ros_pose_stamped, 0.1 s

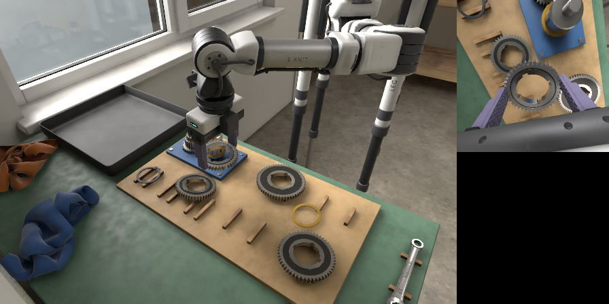R 806 -99 131, -7 -6 -100, -98 20 6, 79. Camera 1232 205 545, -66 -43 -62, -53 85 -3
pose: {position: {x: 0.8059, y: -0.0987, z: 0.1312}, orientation: {x: 0.634, y: -0.772, z: 0.001, w: 0.046}}
gripper: {position: 0.0793}

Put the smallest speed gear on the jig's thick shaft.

pose: {position: {x: 0.7637, y: -0.1321, z: 0.1514}, orientation: {x: 0.626, y: -0.778, z: 0.013, w: 0.045}}
gripper: {position: 0.0655}
